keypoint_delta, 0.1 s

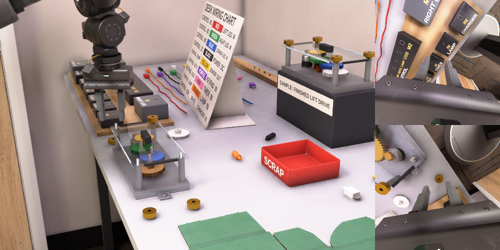R -198 395 1152, 0 100 0, -99 0 11, 38. L -240 318 1390, 0 100 0, -81 0 -59, 35. Base. Camera 1272, -1 35 94, 100 3 0

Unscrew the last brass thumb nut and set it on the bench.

R504481499494500477506500518 L500500500 B500500500
